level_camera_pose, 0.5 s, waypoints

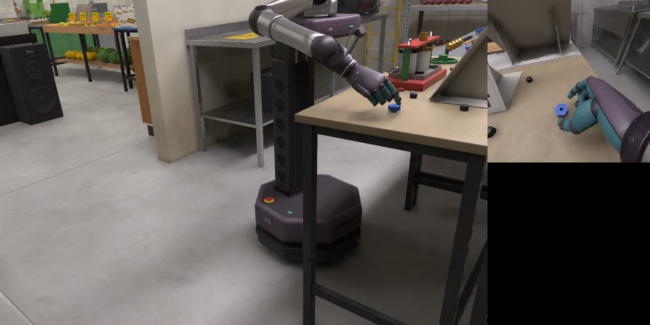R 400 312 1123, 63 75 22, 35 -2 -94, 32, tips 15 14 124, 15 79 125, 6 44 74, -10 41 66, -22 39 59. Base. Camera 1213, -2 40 92, 100 6 0
R600578531563575522535498406032t500500500i500500500m500500500r500500500l500500500 B500500500

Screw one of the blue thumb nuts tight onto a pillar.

R598560530563575522535498406032i500501500m500500499
